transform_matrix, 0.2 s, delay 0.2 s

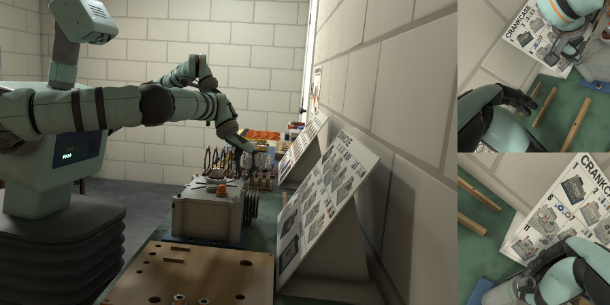R 497 194 982, 1 0 -100, 99 -16 1, 11, tips 12 27 104, 18 49 105, 3 51 106. L 365 361 1093, 0 0 -100, -98 19 0, 66, tips 13 0 105, 20 -79 106, 5 -78 105. Camera 741 -872 1241, -26 95 -18, 96 28 6
right matrix: 0.160 0.987 0.005 0.497 0.987 -0.160 -0.004 0.194 -0.003 0.006 -1.000 0.982; gripper: 0.011; thumb: 0.012 0.027 0.104; index: 0.018 0.049 0.105; middle: 0.003 0.051 0.106
left matrix: -0.194 -0.981 0.005 0.365 -0.981 0.194 -0.002 0.361 0.001 -0.005 -1.000 1.093; gripper: 0.066; thumb: 0.013 0.000 0.105; index: 0.020 -0.079 0.106; middle: 0.005 -0.078 0.105

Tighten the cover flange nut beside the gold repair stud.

right matrix: 0.128 0.992 0.005 0.497 0.992 -0.128 -0.006 0.195 -0.005 0.006 -1.000 0.982; gripper: 0.014; thumb: 0.011 0.024 0.104; index: 0.018 0.050 0.105; middle: 0.003 0.054 0.106
left middle: 0.006 -0.079 0.105
